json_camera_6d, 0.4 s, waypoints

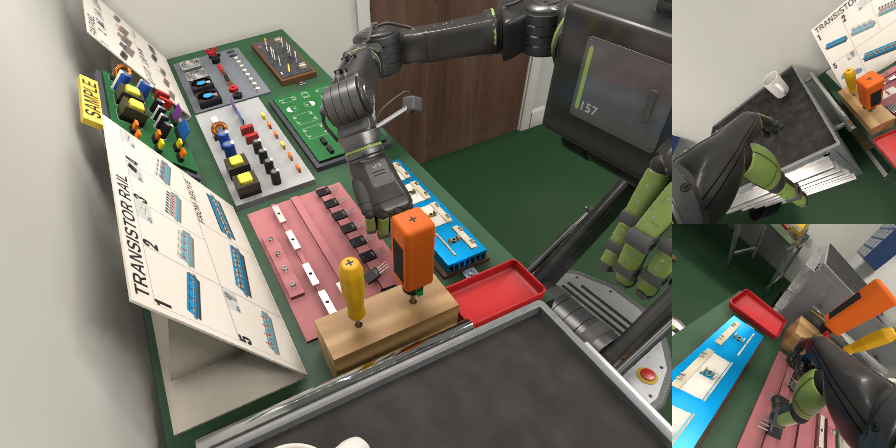R 94 16 808, 11 73 68, 40 59 -70, 34, tips 16 13 111, 16 81 112, 6 44 74, -10 41 63, -21 38 57. L 272 8 406, 10 73 68, 87 -40 30, 96, tips 15 12 123, 21 -106 124, 4 -106 125, -13 -107 122, -28 -104 102. Base. Camera 1431, -10 -73 -68
{"right": {"position": [0.094, 0.016, 0.808], "rotation": [0.911, -0.344, 0.228, 0.399, 0.593, -0.699], "gripper": 0.034, "thumb": [0.016, 0.013, 0.111], "index": [0.016, 0.081, 0.112], "middle": [0.006, 0.044, 0.074], "ring": [-0.010, 0.041, 0.063], "little": [-0.021, 0.038, 0.057]}, "left": {"position": [0.272, 0.008, 0.406], "rotation": [-0.488, -0.557, 0.672, 0.867, -0.398, 0.300], "gripper": 0.096, "thumb": [0.015, 0.012, 0.123], "index": [0.021, -0.106, 0.124], "middle": [0.004, -0.106, 0.125], "ring": [-0.013, -0.107, 0.122], "little": [-0.028, -0.104, 0.102]}, "base": [0.000, 0.000, 0.000]}

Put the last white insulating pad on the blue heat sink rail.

{"right": {"position": [0.028, 0.086, 0.774], "rotation": [0.912, -0.337, 0.233, 0.398, 0.592, -0.701], "gripper": 0.035, "thumb": [0.016, 0.013, 0.111], "index": [0.016, 0.081, 0.112], "middle": [0.006, 0.044, 0.074], "ring": [-0.010, 0.040, 0.066], "little": [-0.021, 0.039, 0.059]}, "left": {"position": [0.273, 0.008, 0.406], "rotation": [-0.488, -0.557, 0.672, 0.867, -0.398, 0.300], "gripper": 0.096, "thumb": [0.015, 0.012, 0.123], "index": [0.021, -0.106, 0.124], "middle": [0.004, -0.106, 0.125], "ring": [-0.013, -0.107, 0.122], "little": [-0.028, -0.104, 0.102]}, "base": [0.000, 0.000, 0.000]}
